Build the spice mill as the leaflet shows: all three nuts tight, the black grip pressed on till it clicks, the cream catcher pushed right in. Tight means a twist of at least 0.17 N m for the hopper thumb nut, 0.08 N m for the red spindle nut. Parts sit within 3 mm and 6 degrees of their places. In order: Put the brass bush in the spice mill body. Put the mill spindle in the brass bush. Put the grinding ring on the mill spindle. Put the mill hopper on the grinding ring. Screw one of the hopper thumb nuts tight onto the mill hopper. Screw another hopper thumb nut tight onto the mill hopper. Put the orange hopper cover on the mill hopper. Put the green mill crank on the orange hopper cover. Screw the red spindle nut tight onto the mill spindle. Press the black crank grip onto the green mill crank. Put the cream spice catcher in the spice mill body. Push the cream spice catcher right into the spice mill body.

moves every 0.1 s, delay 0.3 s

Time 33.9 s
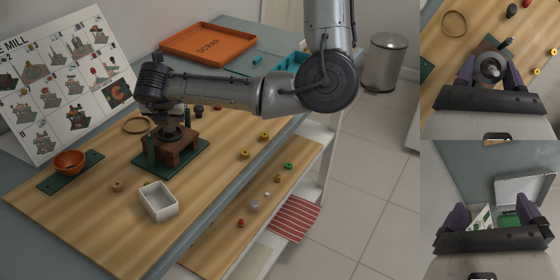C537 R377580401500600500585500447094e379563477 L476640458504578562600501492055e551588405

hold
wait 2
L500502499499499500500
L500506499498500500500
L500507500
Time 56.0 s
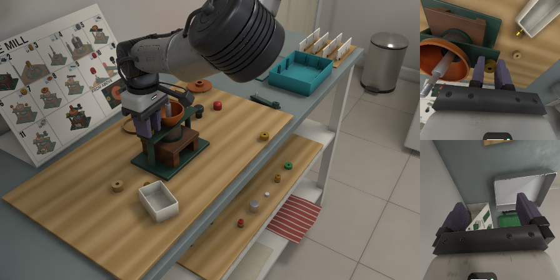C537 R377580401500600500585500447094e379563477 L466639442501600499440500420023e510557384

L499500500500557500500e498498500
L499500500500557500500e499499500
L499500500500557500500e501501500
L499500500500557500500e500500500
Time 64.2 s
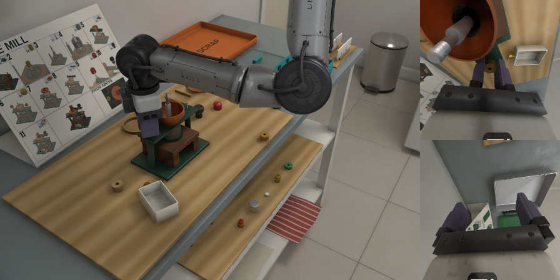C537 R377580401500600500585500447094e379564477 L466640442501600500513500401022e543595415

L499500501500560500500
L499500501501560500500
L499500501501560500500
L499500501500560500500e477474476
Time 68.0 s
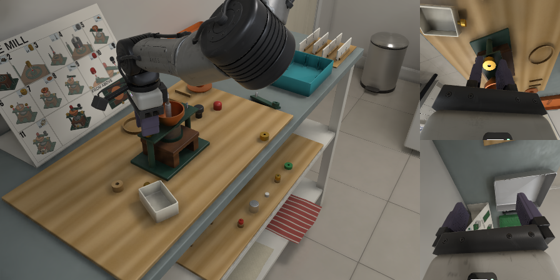C537 R377580401500600500585500447094e379563477 L465638442499600500438500579028e517563385

L500501500500439500500
L500501500500440500500
L500500500499440500500
L500500500499440500500
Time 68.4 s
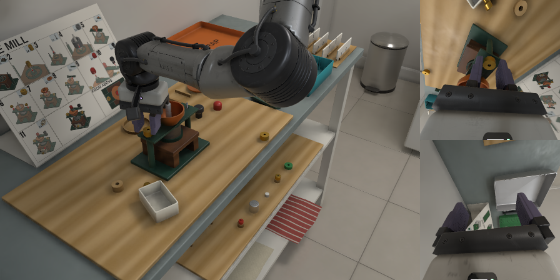C537 R377580401500600500585500447094e379563477 L465638442500600500400500501028e527575391

L500500501500440500500
L500501501500439500500
L500501500499440500500
L500500500499440500500
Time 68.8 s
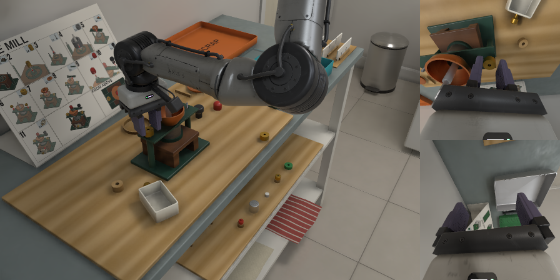C537 R377580401500600500585500447094e379563477 L465638442501600500427500432028e533583398

L500500500500440500500
L500500501500440500500
L500500501499440500500
L500500500499440500500
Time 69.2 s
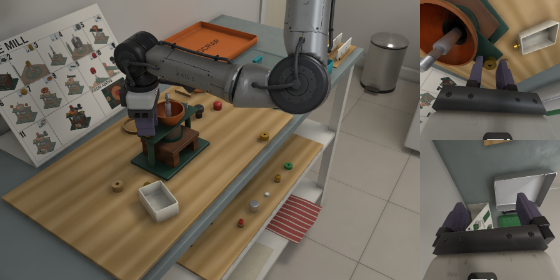C537 R377580401500600500585500447094e379563477 L465638442501600500507500400028e541592411

L500500500499440500500
L500500500500440500500e504512543
L499500501500439500500
L499500500499440500500
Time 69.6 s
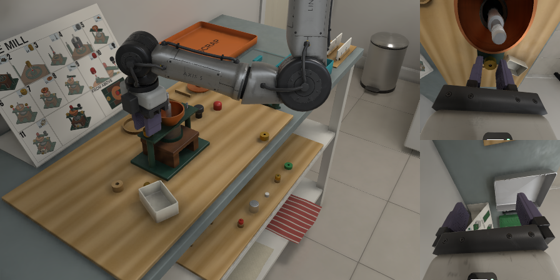C537 R377580401500600500585500447094e379563477 L466638442501600501581500442028e545600428

L500501501499440500500e497505549
L500502501499439500500
L499503500499440500500
L499504500499440500500e487496550
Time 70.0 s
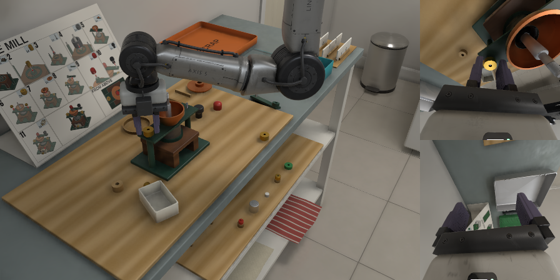C537 R377580401500600500585500447094e379563477 L466638442500600502597499526028e546604448

L499503500499444500500e486494544
L500502500499464500500
hold
hold
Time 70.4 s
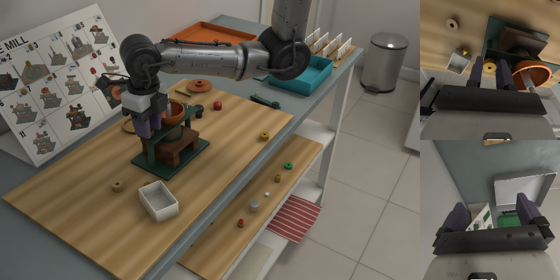C537 R377580401500600500585500447094e379563477 L466640442500600501541499591028e542604469

hold
L499500500500500500486
hold
hold
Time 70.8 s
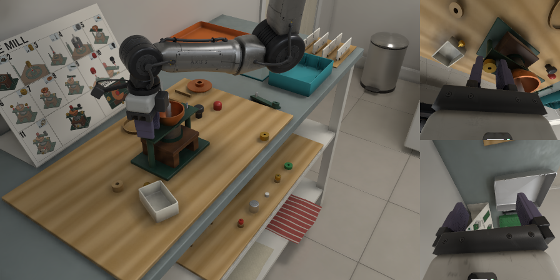C537 R377580401500600500585500447094e379563477 L466640442499600500521500598028e540603476

hold
L500499501500505500500
L500499500500525500500
L499499500500547500500e514506460
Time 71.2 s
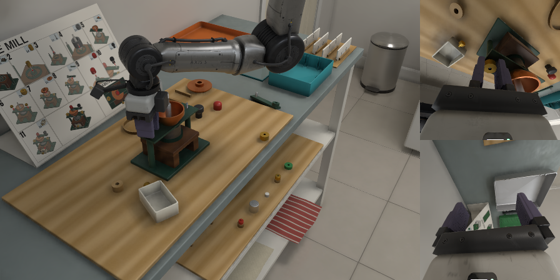C537 R377580401500600500585500447094e379563477 L466640442499600500521500598023e539603476

L499500500500558500500
L499500500500561500500
L499500500501561500500e509499447
L499500500501561500500
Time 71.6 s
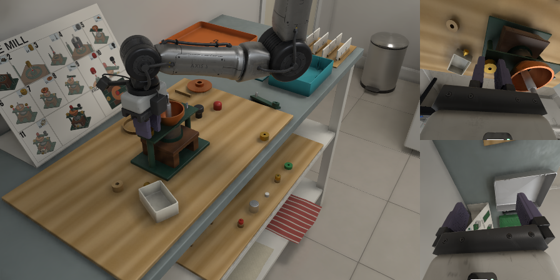C537 R377580401500600500585500447094e379563477 L466640442500600500570500571022e544604463

L499500500500561500500
L499500500500561500500e499491451
L499500500500561500500
L499500500501561500500
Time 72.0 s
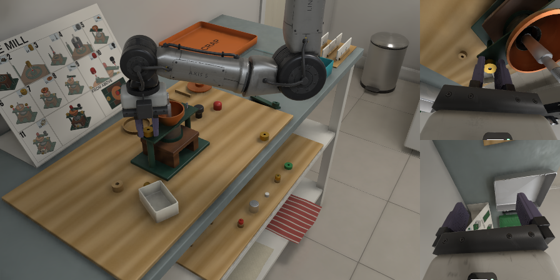C537 R377580401500600500585500447094e379563477 L466640442500600501600500502022e546604447

L499500500501561500500
L499500500500561500500e489483458
L499500500500560500500
L499500500500561500500
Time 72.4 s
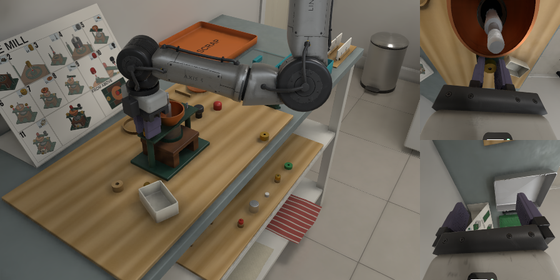C537 R377580401500600500585500447094e379563477 L466640442501600501565500424022e546600428

L499500500500561500500
L499500500500561500500
L499500500500561500500
L499500500500561500500
